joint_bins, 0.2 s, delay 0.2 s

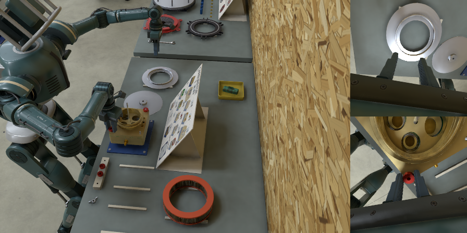R joints 91 34 -95 122 -92 86 -162, 351 -89 941, 0 0 -100, 94 -35 0, 23. L joints 60 70 -48 80 88 -100 8, 456 472 972, 0 -18 -98, 2 -98 18, 43. Torso joints 396. Base. Camera 769 -1126 2019, -10 72 -68, 99 12 -1

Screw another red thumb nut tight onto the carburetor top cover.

128 128 128 128 127 128 128 1 128 128 128 128 128 128 128 101 128 128 128 128
